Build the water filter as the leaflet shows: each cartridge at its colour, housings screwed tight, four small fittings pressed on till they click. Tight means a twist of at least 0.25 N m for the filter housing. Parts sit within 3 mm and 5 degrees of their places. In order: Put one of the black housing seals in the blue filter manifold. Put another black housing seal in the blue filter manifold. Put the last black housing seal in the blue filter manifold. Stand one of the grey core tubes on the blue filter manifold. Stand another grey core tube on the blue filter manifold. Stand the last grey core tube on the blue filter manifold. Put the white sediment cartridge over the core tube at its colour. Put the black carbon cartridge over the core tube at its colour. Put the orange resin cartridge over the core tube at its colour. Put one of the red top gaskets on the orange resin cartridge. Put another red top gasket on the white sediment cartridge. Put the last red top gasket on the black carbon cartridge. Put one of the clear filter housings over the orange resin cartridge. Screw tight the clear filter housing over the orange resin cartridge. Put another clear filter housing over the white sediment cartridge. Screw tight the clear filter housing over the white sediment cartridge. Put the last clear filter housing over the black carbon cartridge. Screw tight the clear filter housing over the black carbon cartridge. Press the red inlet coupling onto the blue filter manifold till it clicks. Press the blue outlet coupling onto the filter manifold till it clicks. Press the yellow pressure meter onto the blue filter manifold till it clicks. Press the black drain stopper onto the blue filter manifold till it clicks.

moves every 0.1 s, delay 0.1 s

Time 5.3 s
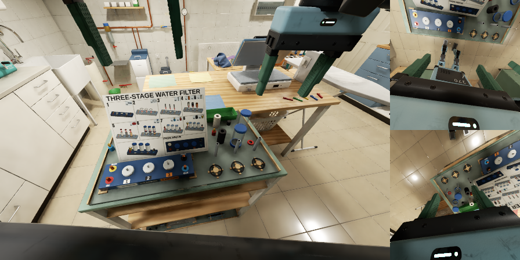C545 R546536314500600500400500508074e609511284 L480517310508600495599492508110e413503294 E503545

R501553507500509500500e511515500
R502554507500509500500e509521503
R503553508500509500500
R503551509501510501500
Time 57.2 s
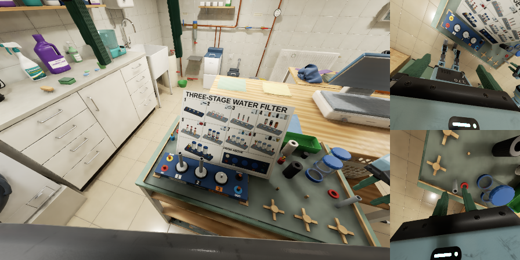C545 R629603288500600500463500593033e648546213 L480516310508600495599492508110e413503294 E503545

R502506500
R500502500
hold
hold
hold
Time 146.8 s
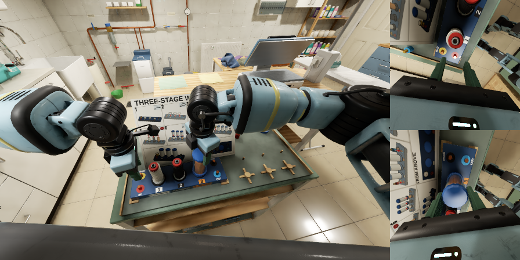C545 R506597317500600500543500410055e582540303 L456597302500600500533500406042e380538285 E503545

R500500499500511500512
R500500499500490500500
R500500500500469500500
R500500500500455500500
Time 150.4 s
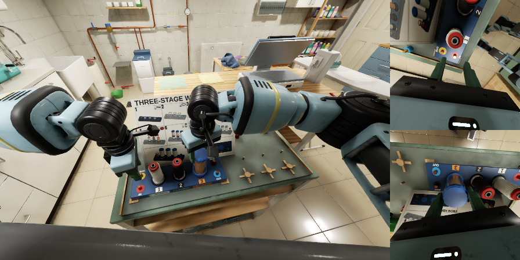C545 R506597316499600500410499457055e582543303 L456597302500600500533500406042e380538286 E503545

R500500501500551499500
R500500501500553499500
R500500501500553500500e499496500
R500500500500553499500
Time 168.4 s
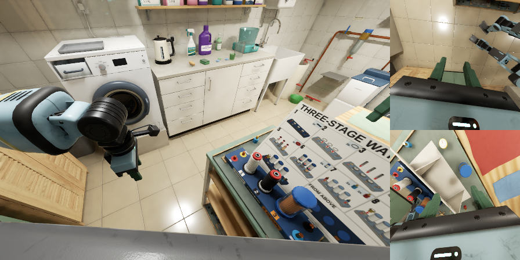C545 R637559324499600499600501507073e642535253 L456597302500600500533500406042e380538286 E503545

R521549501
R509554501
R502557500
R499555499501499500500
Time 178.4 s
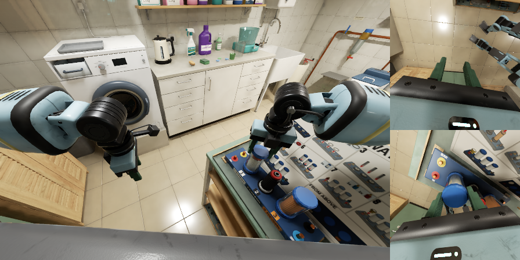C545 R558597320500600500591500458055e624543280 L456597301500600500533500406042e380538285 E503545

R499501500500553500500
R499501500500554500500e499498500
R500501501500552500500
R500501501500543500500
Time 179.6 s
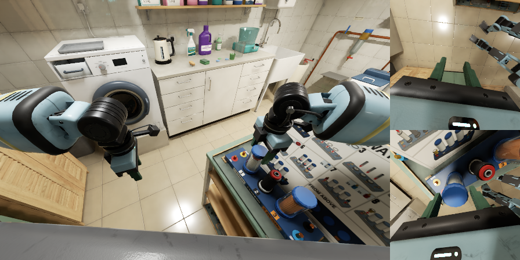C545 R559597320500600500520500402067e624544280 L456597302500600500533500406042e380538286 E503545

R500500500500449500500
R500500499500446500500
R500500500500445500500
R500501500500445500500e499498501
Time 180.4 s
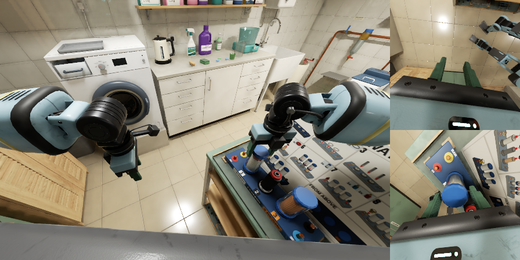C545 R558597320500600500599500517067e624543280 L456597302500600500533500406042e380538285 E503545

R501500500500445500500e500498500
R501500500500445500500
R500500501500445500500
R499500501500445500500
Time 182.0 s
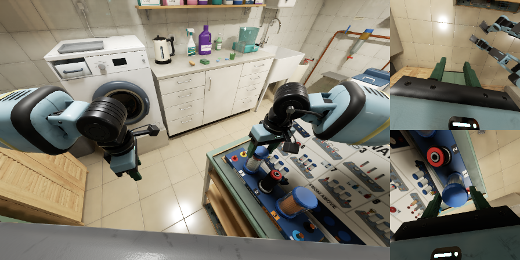C545 R559597320500600500405500469067e624544280 L456597302500600500533500406042e380538285 E503545

R500500500500468500500
R500499500500482500500
hold
R500500500
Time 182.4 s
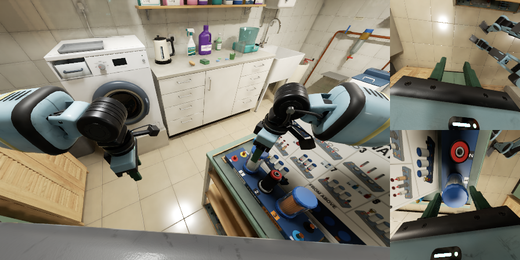C545 R559597320500600500431500427067e624545280 L456597302500600500533500406042e380538286 E503545

hold
R500500500500502500479
R500500500500507500500
R500500500500516500500
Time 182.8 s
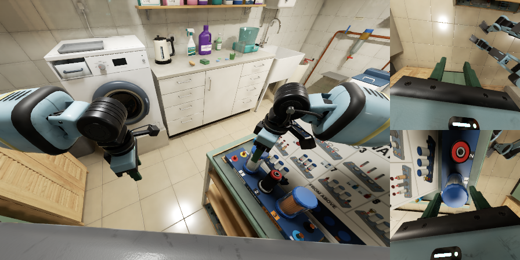C545 R559597320500600500431500427066e624545280 L456597302500600500533500406042e380538286 E503545

R500501501500532500500e500497500
R500501501500547500500
R500501501500554500500
R499500501500555500500
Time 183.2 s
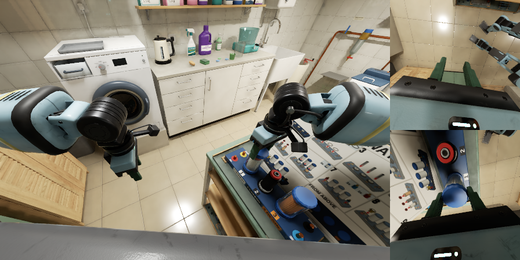C545 R559597320500600500407500464055e624544280 L456597302500600500533500406042e380538286 E503545

R499500500500555500500e500498500
R499500500500556500500
R500500500500556500500
R500500501500555499500
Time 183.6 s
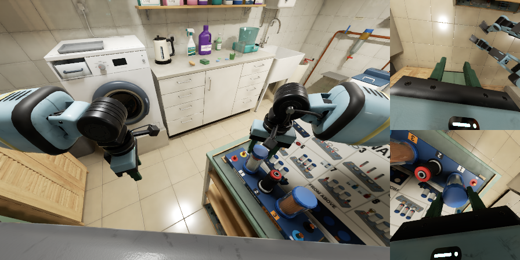C545 R558597320500600500410500544055e624544280 L456597302500600500533500406042e380538286 E503545

R500500501500555499500e500498501
R500500501500555499500
R500500501500555499500
R500500500500556500500
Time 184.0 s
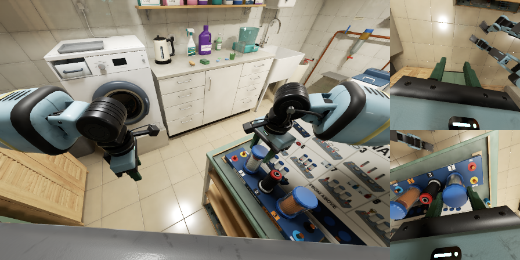C545 R558597320500600500470500595055e624544280 L456597301500600500533500406042e380538286 E503545

R500500500500556500500e499498500
R500500500500555500500
R500500500500555500500
R500500500500556500500
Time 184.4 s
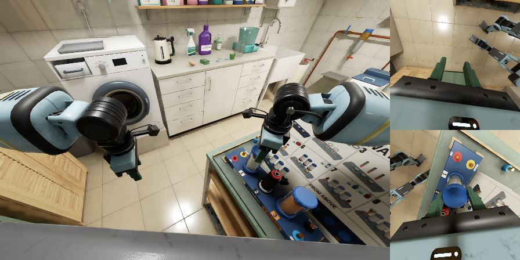C545 R558597320500600500558500581055e624544280 L456597302500600500533500406042e380538286 E503545

R500500500500556500500e500498500
R500500500500555500500
R500501500500555500500
R500501500500555500500
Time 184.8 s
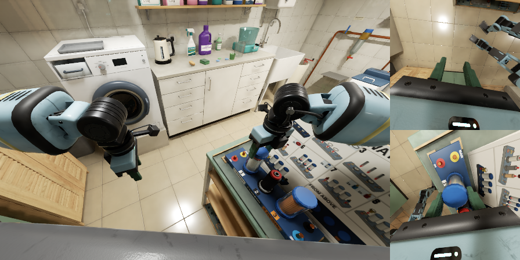C545 R558597320500600500597500523055e624544280 L456597302500600500533500406042e380538286 E503545

R500501500500555500500e499498501
R499501499500555500500
R499501499500556500500
R500501499500556500500
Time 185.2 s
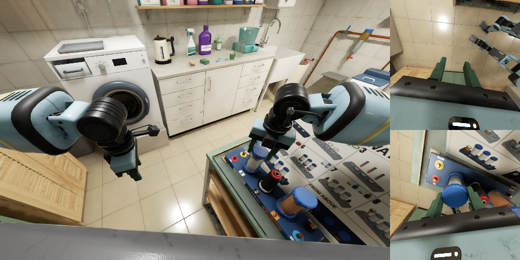C545 R558597320500600500583500444055e624543280 L456597302500600500533500406042e380538286 E503545

R500501499500555500500e499498500
R499501500500553500500
R500501500500544500500
R500501500500531500514
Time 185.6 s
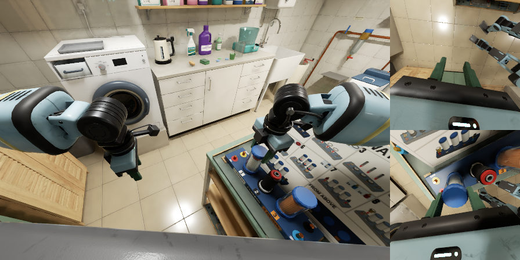C545 R559598320500600500508500400055e624544280 L456597302500600500533500406042e380538286 E503545

R500501500500511500511
R499500500500491500500
R500499500500469500500
R500500500500453500500e499498501
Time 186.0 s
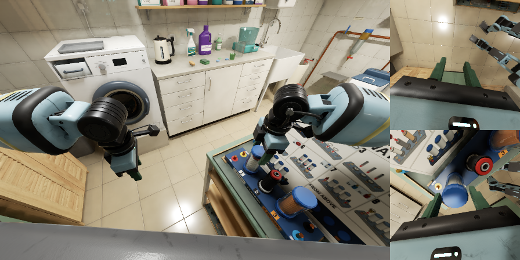C545 R559598320500600500497500400066e624544280 L456597302500600500533500406042e380538286 E503545

R500501501500446500500
R499500501500445500500
R500499500500445500500
R500500500500444500500e500499500
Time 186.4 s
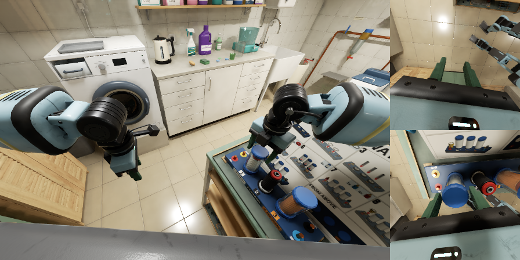C545 R558598320500600500566500424066e624544280 L456597302500600500533500406042e380538285 E503545

R500500500500444500500
R500500501500445500500
R500500500500445500500
R500500500500445500500e500499500
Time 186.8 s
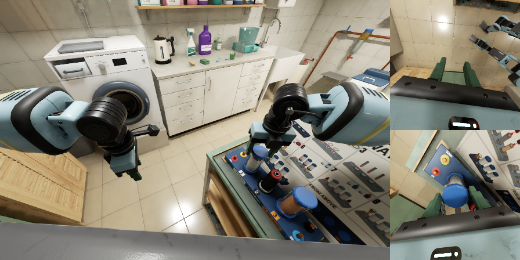C545 R558598320500600500600500507066e624544280 L456597302500600500533500406042e380538285 E503545

R500500500500445500500
R500500500500445500500
R500501499500444500500
R501501500500444500500e501499499
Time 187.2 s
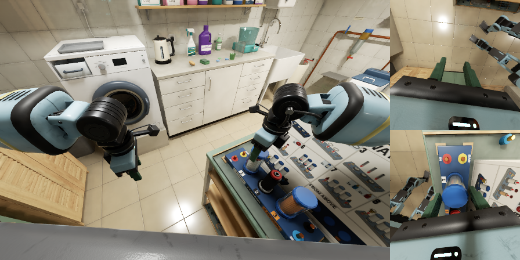C545 R558598320501600500571500571066e624544280 L456597302500600500533500406042e380538285 E503545

R501500500499445500500
R500499500499445500500
R499500500500445500500
R499500500500445500500e500498500
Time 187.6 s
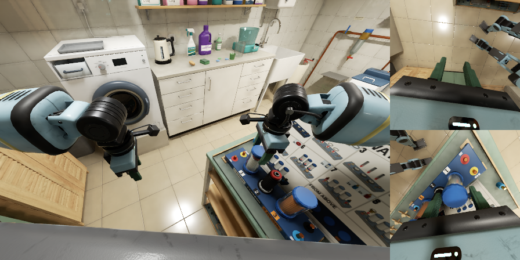C545 R558598320501600500496500600066e624544280 L456597302500600500533500406042e380538285 E503545

R500500500500445500500
R500499500500445500500
R501500500500445500500
R501500501500444500500
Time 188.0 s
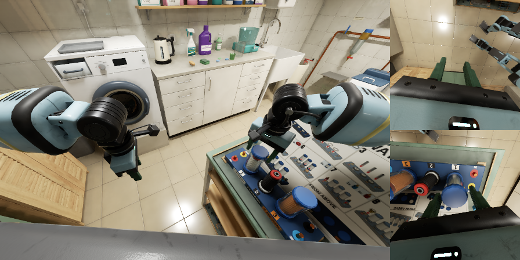C545 R558598320501600500424500565066e624544280 L456597302500600500533500406042e380538286 E503545

R500500500499444500500e500498500
R500500500499445500500
R500500500500445500500
R500500500500447500500
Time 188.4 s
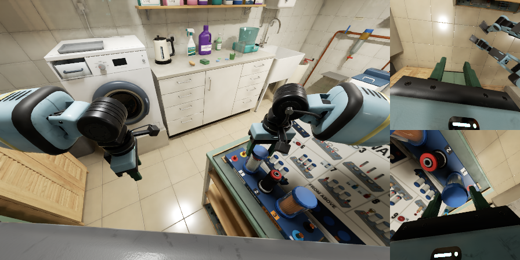C545 R559598320500600500402500479066e624545280 L456597302500600500533500406042e380538286 E503545

R500499500500456500500
R500500500500468500500e500497500
R500501500500482500500
R501500500
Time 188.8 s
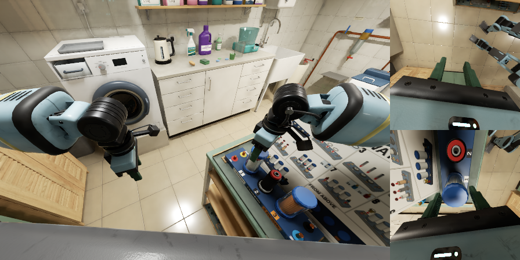C545 R559598320500600500428500431066e624545280 L456597302500600500533500406042e380538286 E503545

hold
hold
R499500500500507500480
R499500500500516500500
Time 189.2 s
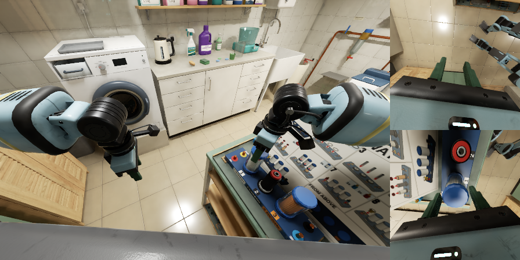C545 R559598320500600500432500427066e624544280 L456597302500600500533500406042e380538286 E503545

R500500500500532500500
R501500500500547500500
R501501500500554500500
R500501500500556500500e500498500
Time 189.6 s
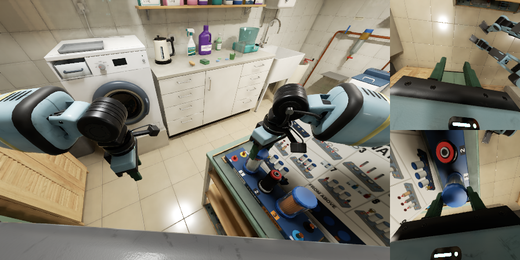C545 R559598320500600500404500473055e624545280 L456597302500600500533500406042e380538286 E503545

R500501500500556500500
R500501500500555500500
R500501500500555499500
R500502500500556499500e500499501
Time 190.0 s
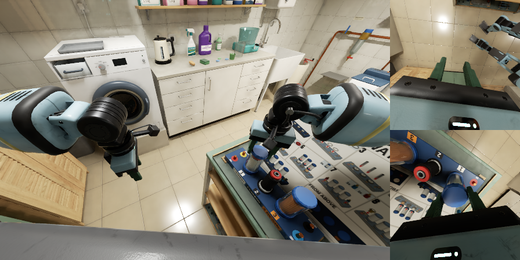C545 R559598320500600500410500543055e624545280 L456597302500600500533500406042e380538286 E503545

R500502500500555499500
R500502500500555500500
R500502500500555500500
R500502500500556500500e499498500
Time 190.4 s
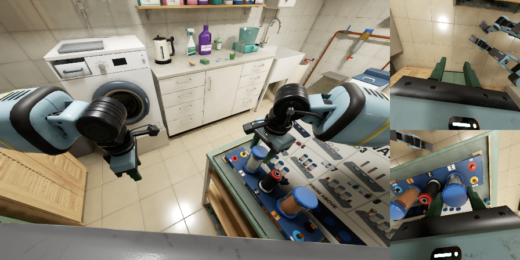C545 R559598320500600500470500595055e625544280 L456597301500600500533500406042e380538285 E503545

R500502500500556500500
R500501500500555500500
R500501500500555500500
R500502500500555500500
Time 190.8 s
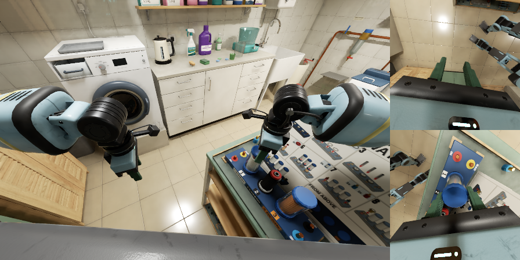C545 R559598320500600500550500587055e625544280 L456597302500600500533500406042e380538286 E503545

R500502500500555500500e499498501
R500501501500556500500
R500501501500556500500
R500501501500555500500
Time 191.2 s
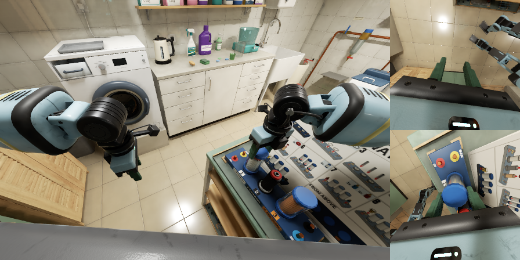C545 R559598320500600500599500512055e625544280 L456597302500600500533500406042e380538286 E503545

R500501501500555500500e499498501
R500501501500556500500
R500501501500556500500
R500501500500555500500
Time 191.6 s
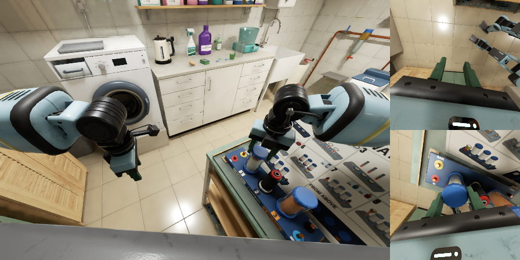C545 R558598320500600500583500444055e624544280 L456597302500600500533500406042e380538286 E503545

R500501500500555500500
R500501500500553500500e499498500
R500501500500544500500
R500501500500531500514
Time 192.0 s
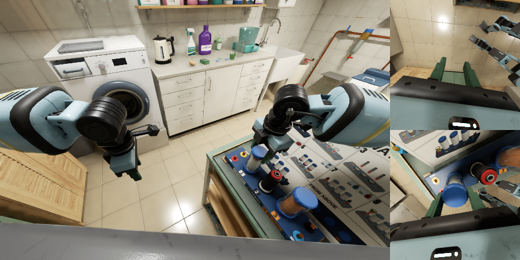C545 R558598320500600500517500401055e624544280 L456597302500600500533500406042e380538285 E503545

R500501501500511500512
R500501501500491500500
R500500500500471500500
R500500500500457500500
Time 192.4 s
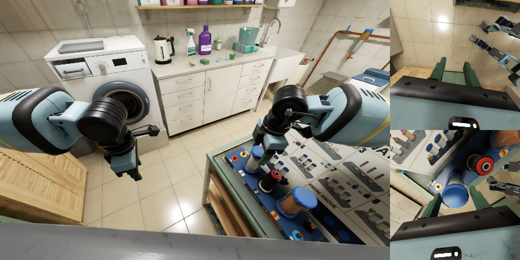C545 R558599320500600500497500400067e624544280 L456597302500600500533500406042e380538286 E503545

R500500500500451500500e499498501
R500500500500450500500
R500500500500449500500
R500500500500449500500
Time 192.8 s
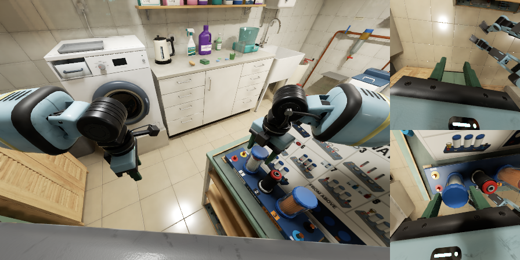C545 R558598320500600500561500420067e624544280 L456597302500600500533500406042e380538285 E503545

R500500500500450500500e500498500
R500500500500450500500
R500500500500450500500
R501500500500449500500
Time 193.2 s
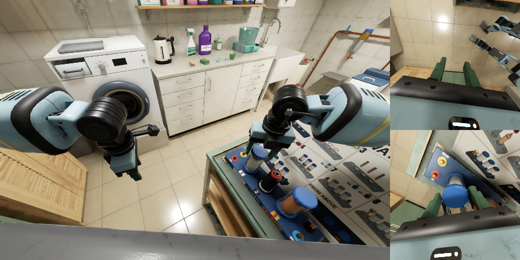C545 R558598320500600500600500492067e624544280 L456597302500600500533500406042e380538285 E503545

R501500500500449500500
R501500500500450500500e500498500
R500500500500450500500
R500500500500451500500
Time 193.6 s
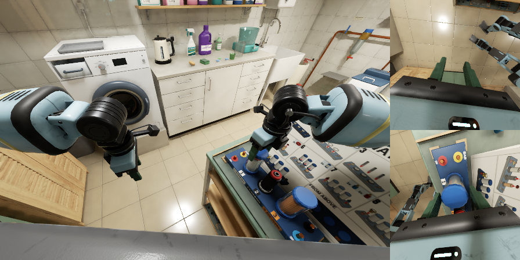C545 R559598320501600500584499555067e624544280 L456597302500600500533500406042e380538285 E503545

R500501500500459500500
R500501501499470500479
R500500501499489500500
R499500500500509500500
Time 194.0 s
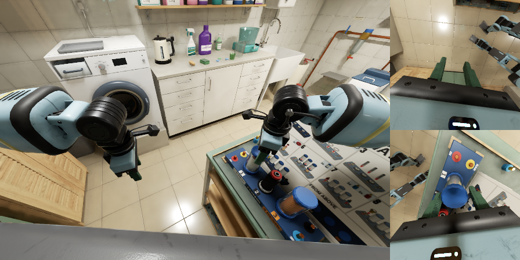C545 R559599320501600500538500593058e624545280 L456597302500600500533500406042e380538285 E503545

R500500501501530500500e501497499
R500500501501544500500
R501500500501550500500
R501499500501551500500
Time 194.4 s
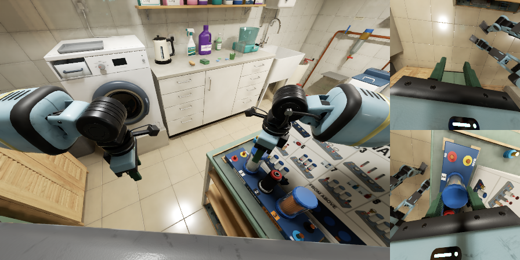C545 R558599320500600499568500574054e624544280 L456597302500600500533500406042e380538285 E503545

R501499500501551499500e500498500
R500499500500550499500
R500499500500550499500
R500499500500551499500
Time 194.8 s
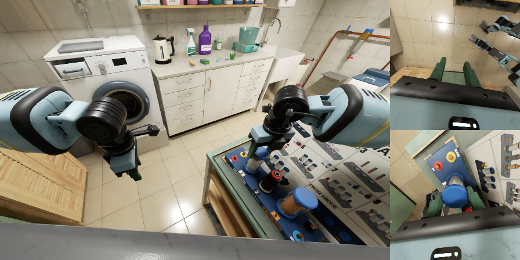C545 R558599320500600499600500507054e624544280 L456597301500600500533500406042e380538285 E503545

R500499500500551499500e499497501
R500499500500550499500
R500499500500550499500
R500499500500551499500
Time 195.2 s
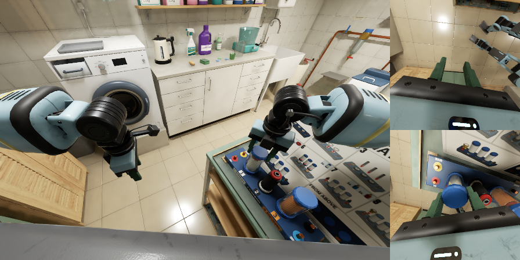C545 R558599320499600500578500438054e625544279 L456597301500600500533500406042e380538285 E503545

R500499500500551499500e499497501
R500499500499549499500
R500499500499541500500
R500498500499531500500
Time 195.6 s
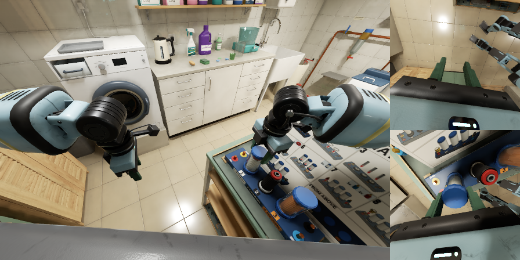C545 R559599320500600500515500401054e624544280 L456597302500600500533500406042e380538285 E503545

R500498500499517500500
R500498500499506500500
hold
hold
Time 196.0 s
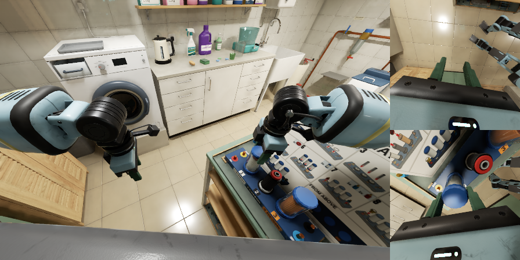C545 R559599320500600500486500401054e625544280 L456597301500600500533500406042e380538285 E503545

R500498500499493500514
R500498500499484500512
R500498501499468500500
R500501500499453500500e499498501
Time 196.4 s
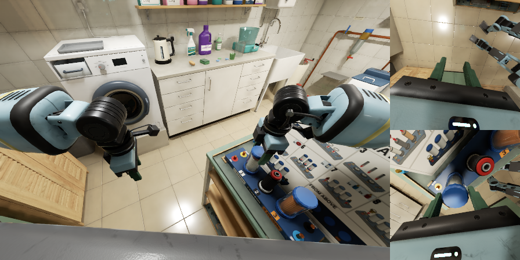C545 R559598320500600500497500400066e625544280 L456597302500600500533500406042e380538285 E503545

R500502500500446500500
R500500500500445500500
R500500499500445500500
R500500500500445500500e500498500
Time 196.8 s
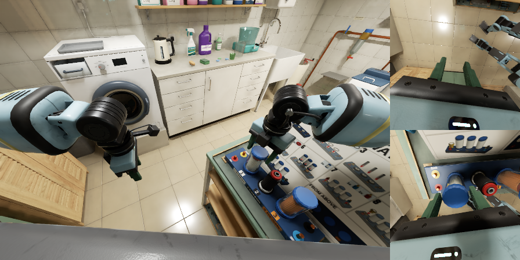C545 R559598320500600500565500424066e624544280 L456597302500600500533500406042e380538285 E503545

R501500500500445500500
R500499500500446500500
R500500500500446500500
R500500500500445500500
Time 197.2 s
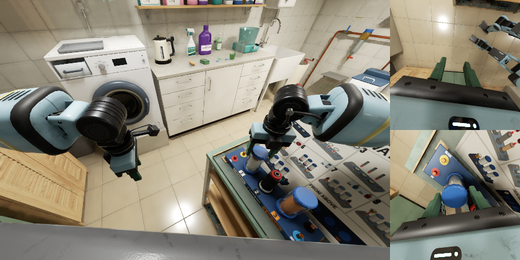C545 R559598320500600499600500495066e624544280 L456597302500600500533500406042e380538285 E503545

R500501500500445500500e500498500
R499500500500445500500
R499499500500445500500
R500500499500445500500
